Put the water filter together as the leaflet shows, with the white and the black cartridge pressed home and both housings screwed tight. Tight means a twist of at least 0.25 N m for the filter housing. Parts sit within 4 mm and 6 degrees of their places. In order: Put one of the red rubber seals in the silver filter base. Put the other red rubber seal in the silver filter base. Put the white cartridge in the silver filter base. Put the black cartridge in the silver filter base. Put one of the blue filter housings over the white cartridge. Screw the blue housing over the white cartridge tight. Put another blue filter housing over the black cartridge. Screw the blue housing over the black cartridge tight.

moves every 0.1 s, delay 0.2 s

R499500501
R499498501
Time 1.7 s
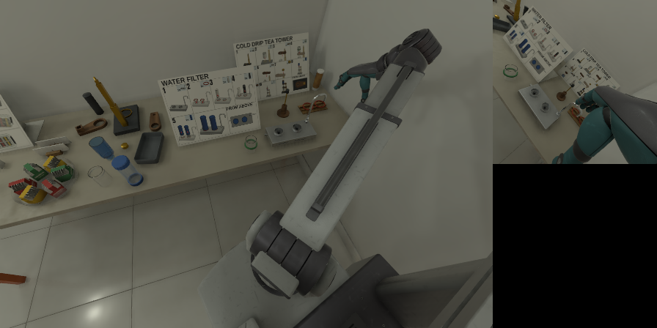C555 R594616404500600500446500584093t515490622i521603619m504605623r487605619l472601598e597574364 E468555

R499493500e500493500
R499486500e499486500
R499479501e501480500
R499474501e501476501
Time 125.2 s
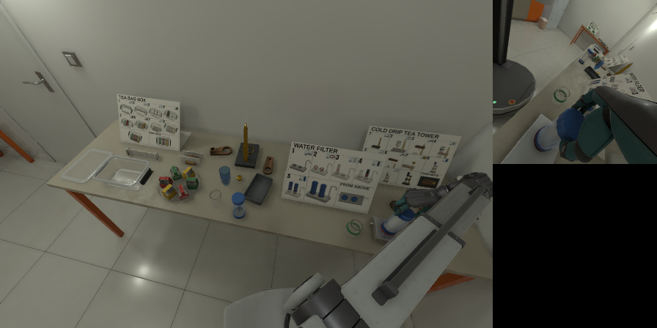C548 R661686349500600500403500523052t515513622i524581623m506580623r491531576l482532568e668634333 E498548

R499500501500544500500r500499496l501500496
R499500501500554500500r500499496l501499496
R500500501500555500500t503530492r500499496l501499496
R500500501501555499500t503530492r500499496l501500496
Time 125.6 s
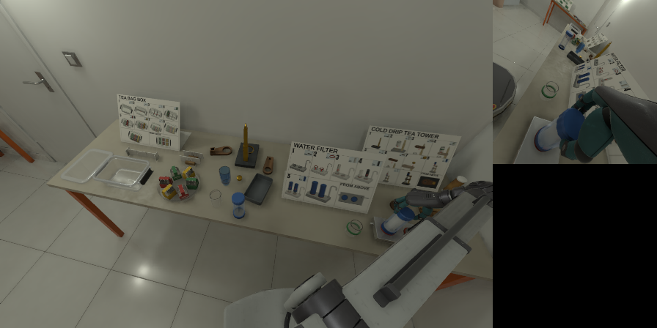C548 R661686349500600499421500561051t515514622i524580623m506580623r491530572l483531563e665634325 E498548

R499500501501555499500r500499496
R499500500500556499500r500499496
R499500500500555500500r500500496l500500499
R499500500501556499500
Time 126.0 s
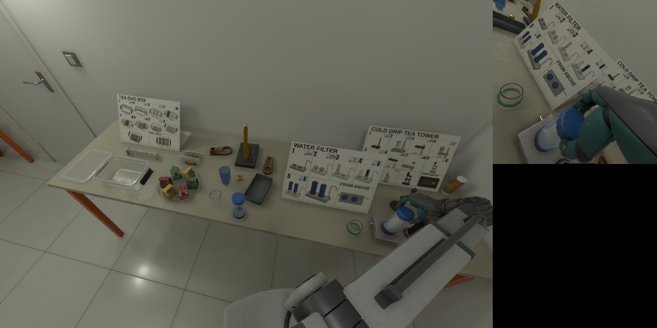C548 R661686349500600499490501599051t515514622i524580623m506579623r492528568l484531558e648633311 E498548

R499500500500555499500
R499500500500554499500r500500497
R499500501500553499500
R498500501499552499500
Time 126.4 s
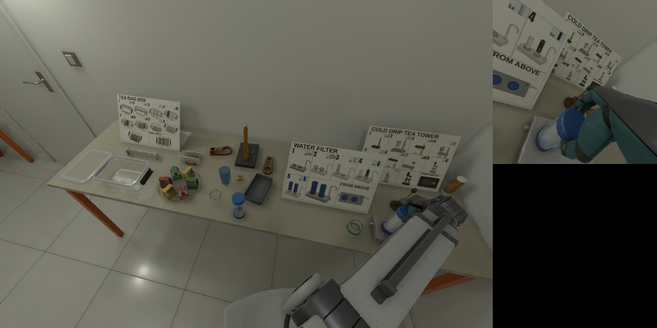C548 R661686349498600500565501576051t515514622i524580623m506580623r492528566l484531557e628633310 E498548

R498500501499552499500
R499500501499554499500
R499500501498555499500
R499500501498555500500
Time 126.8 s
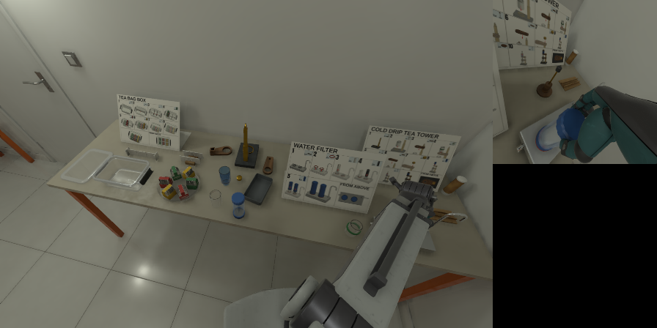C548 R661686349499600501600501509051t515515622i524581623m506580623r492528565l484531556e617633322 E498548

R499500501499554500500
R499500501499549500500
R499501501498542500500
R499501501498534501500
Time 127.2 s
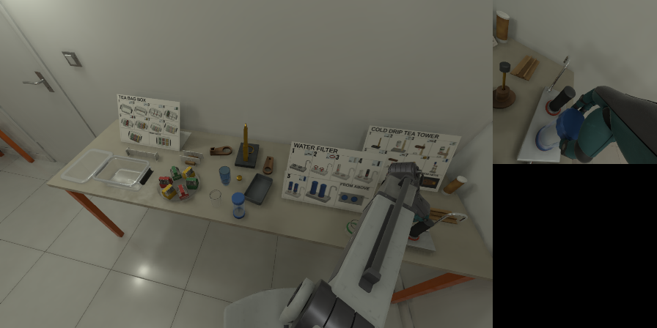C548 R661686348500600502577501436051t515515622i524580623m506580623r492528565l483531556e620633342 E498548

R499502501499527501500
R498502500499517501500t509528492m499482495
Rt513528493
Rt516527493i496485498
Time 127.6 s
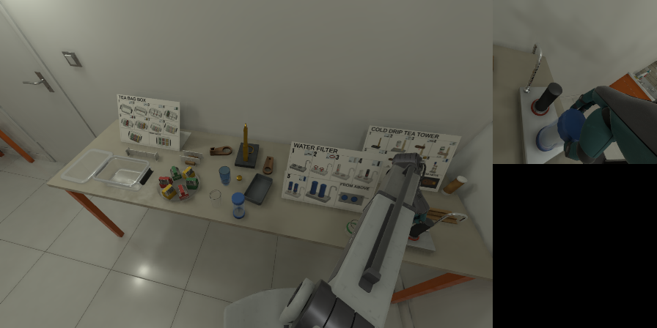C548 R661687349501600500542500409050t507515621i526579623m508581623r492528565l483531556e629634353 E498548

Rt517526494m497482496
R497502500500502500500t513521496i497489499m498485497
Rt505508499i499496500m499495499r500500499l500500501
Rt499500500i500501500m501500500r500500499l500500499
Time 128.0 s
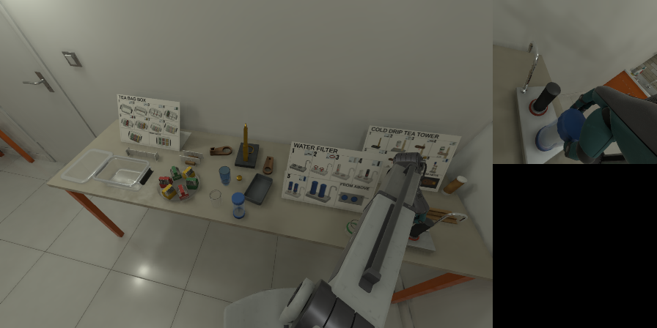C548 R661687349500600500540500408050t508515622i526579623m508581623r492528565l484531556e630634354 E498548

Rt499500500m500501500r499500500l501500500
Rt499499500r499500500l501500500
Ri499500500m500501500r501500500l500500501
Rt500498500i500502500m500502500r501500500
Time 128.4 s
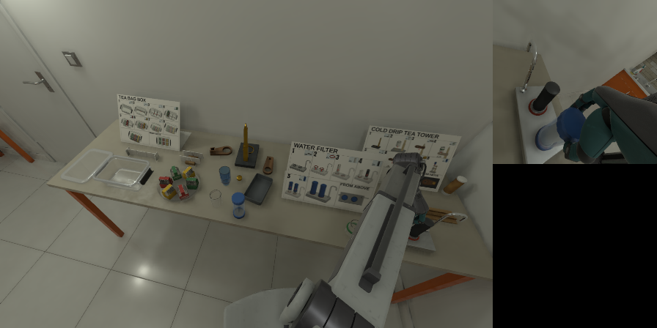C548 R661687349500600500539500408054t507514622i527582623m509583623r492528565l484531556e630634354 E498548

Rt502494500i499506500m499506500r500500503l500500502
Rt505492500i498508500m499507500r500500505l500500508
Rt506495500i498505500m498504500r499502508l499500506
Rt505498500l499501509
Rr499502505
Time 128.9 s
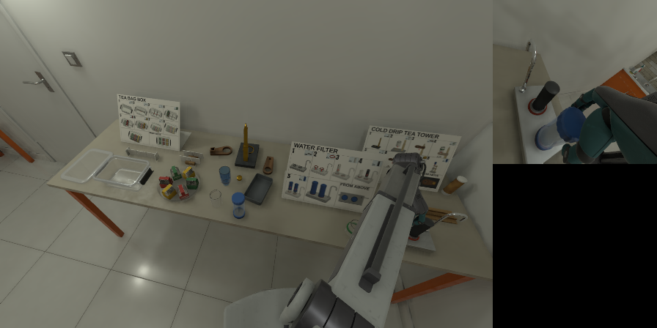C548 R661687349500600500538500408065t509508622i525588623m508588623r492528569l483530559e630634354 E498548

R500498501r500501503l500501503
R500489501t501500500r500501503l500501502
R498477501l500501502
R489466504500497500500l500501503
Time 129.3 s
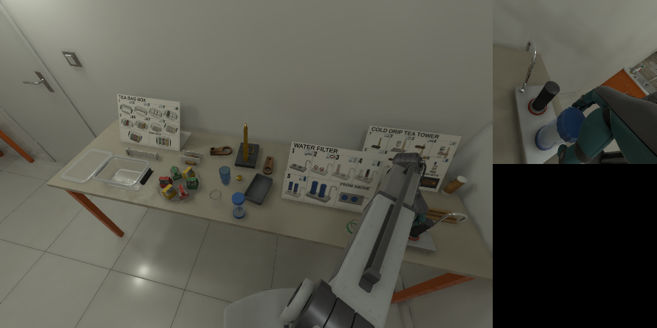C548 R661687349500600500538500408069t514506622i524589623m507590623r491530576l482531567e630634354 E498548

R478460507500494500500
R465465511500490500500
R454473513500487500500l500500501
R447480515500485500500
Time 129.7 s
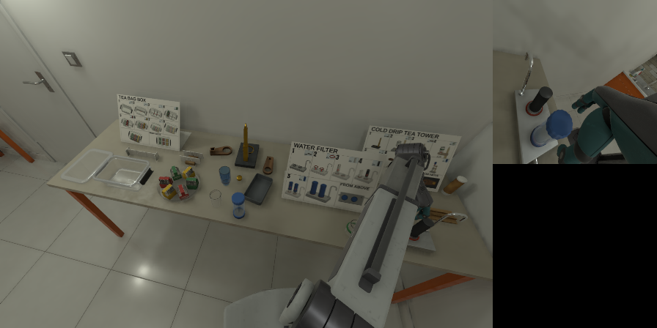C548 R656674350500600500542500409069t515506622i524589623m507590623r491531578l482532569e625623354 E498548

R446485515500485501500
R446490515499484501500
R446494515499484501500
R446498516500484501500
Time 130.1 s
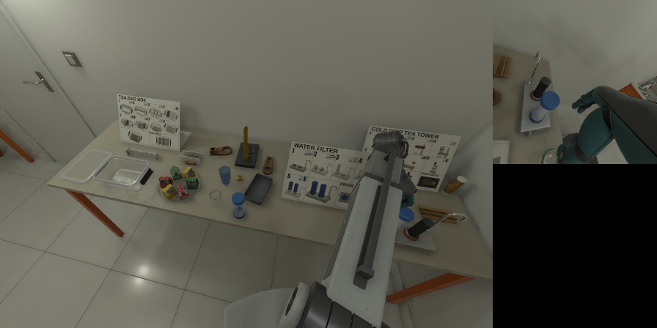C548 R636664355500600500560500420069t515506622i524589623m507590623r491531578l482532570e603615354 E498548

R446501517500485501500
R445503518500484501500
R444504518500484501500t500499500i500501500m500501500
R444505517500484501500
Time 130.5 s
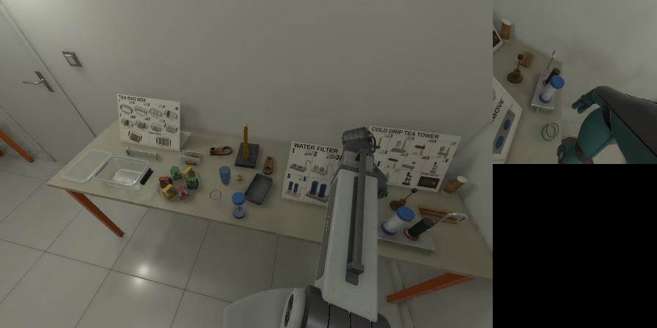C548 R613662362501600500577499436069t515506622i524589623m507590623r491531578l482532570e581614354 E498548

R445506516500484501500t500498500i500502500m500502500
R445507514500484501500
R444508513501484501500t500498500i499502500m500502500
R444508513501483501500
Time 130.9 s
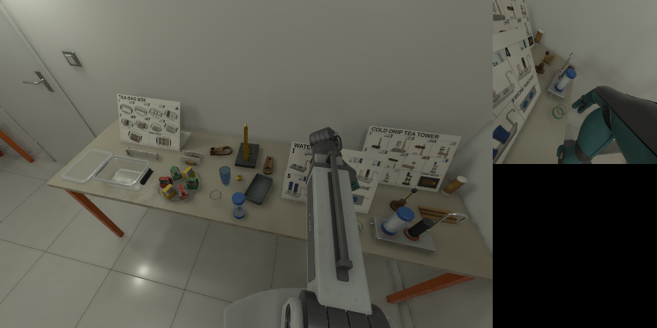C548 R590664368501600499590499456071t515505622i524590623m507591623r491531578l482532570e559616353 E498548

R445508513500483501500t500498500i500502500m500502500
R445508513500484501500
R444508512500483501500t500498500i500502500
R445508510500483501500m500501500
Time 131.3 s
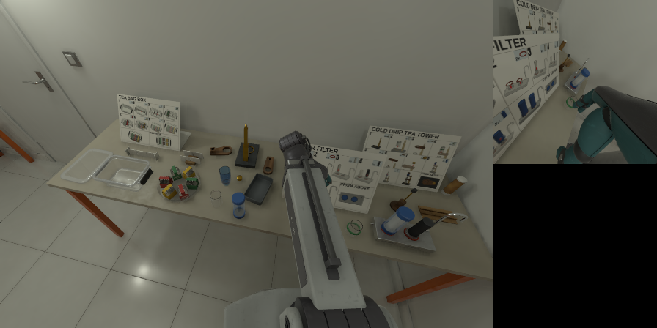C548 R566667374501600500598499478075t515503622i523592622m507593623r491531578l482532570e539618351 E498548

R444509510500483502500m500502500
R444511508500483502500t501498500i500502500
R445512505500482501500
R445511501500482501500t500497500i500502499m500502500
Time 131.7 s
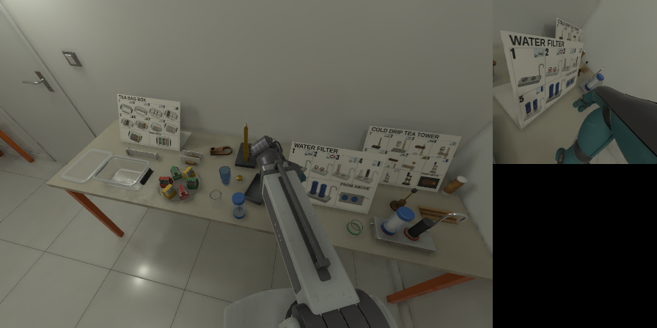C548 R542671378501600500600499503078t514501622i524594622m507594623r491531578l482532570e520621349 E498548

R444509498500483501500t500499500
R445509493500483501500t500499500m500502500
R446510490500482501500t500499500i500501500
R454509490499484502500
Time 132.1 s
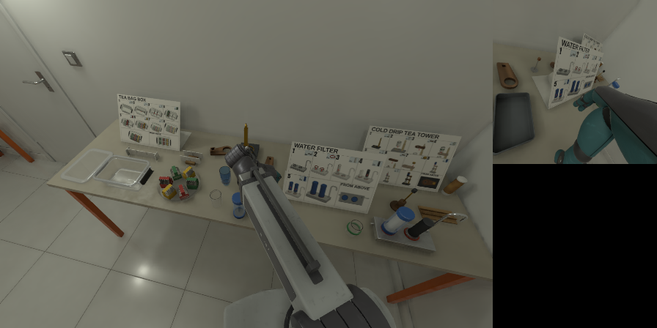C548 R519675378501600500596499528083t515498622i524596621m507596623r491531578l482532570e503624344 E498548

R464507493499488502500
R476505496500491501500
R485503499500494501500
R492501500
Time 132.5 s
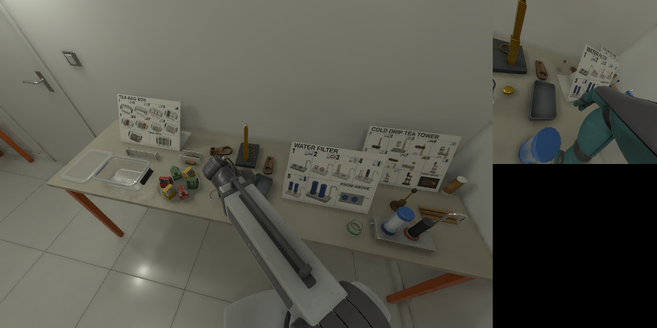C548 R499678374501600500588499548085t515498622i524597621m507597623r491531578l482532570e490627337 E498548

R497500501500499501500
hold
hold
hold
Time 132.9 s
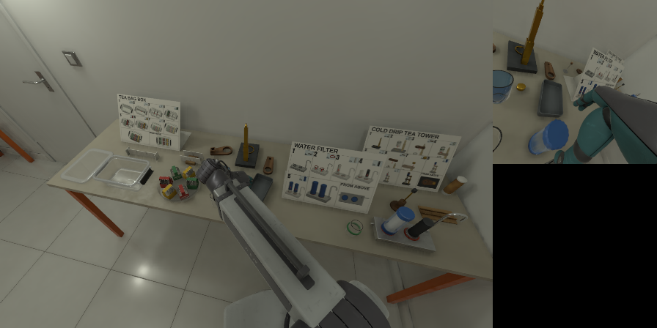C548 R494679373500600500585500553085t515498622i524597621m507597623r491531578l482532570e487627335 E498548

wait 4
R502500500
hold
R502500501
hold
hold
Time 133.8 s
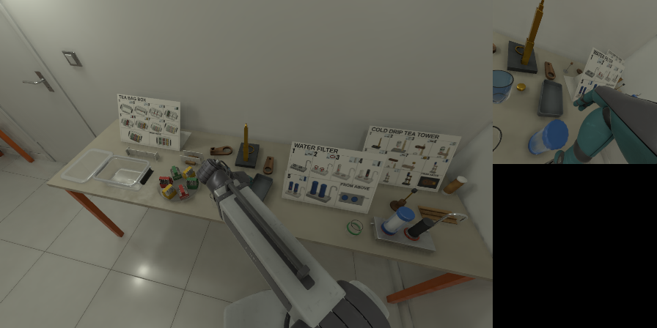C548 R495679373500600500585500553085t515498622i524597621m507597623r491531578l482532570e488627335 E498548

R499506500t500501500i500499500m500499500
R498514500t500504501i500498501r500500499
R499521500t500509501i500496501m499496500r500499496l501500498
R501525501t500502500i501500500m500498500r500500499l500500501
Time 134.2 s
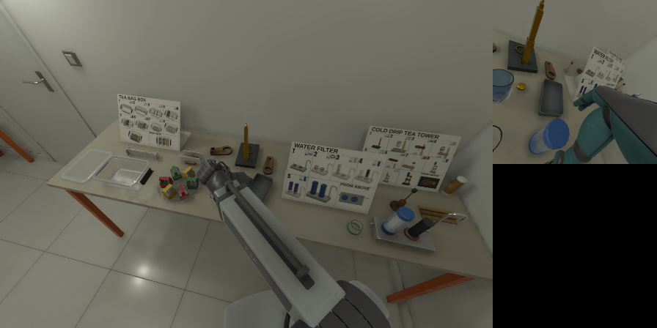C548 R494681373500600500585500553084t515498622i524596621m507597623r491531578l482532570e488628335 E498548

R501525500t500501500i500498501m500497500
R500522500t500501500l500500501
R500516501t500499500i500499500m500499500l500500501
R501511501
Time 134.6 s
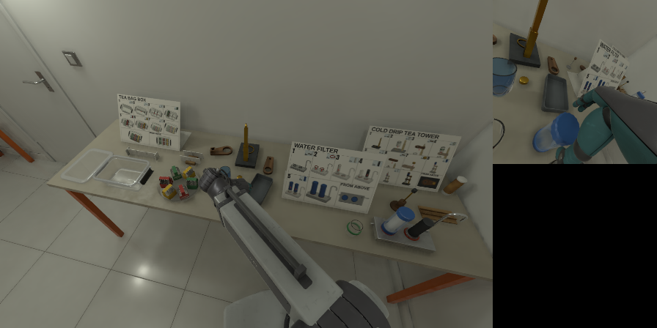C548 R494691373500600500585500553077t515502622i524594622m507594623r491531578l482532570e487636335 E498548

R502506501t500504500i500497501m500497500r500500499l501500500
Rt500500499i500499501m500499500r499500500l501501501
Rt500502500i500499500m500499500r500500499l500501500
Rt500506500i500496501m500496500r500499497l501500498
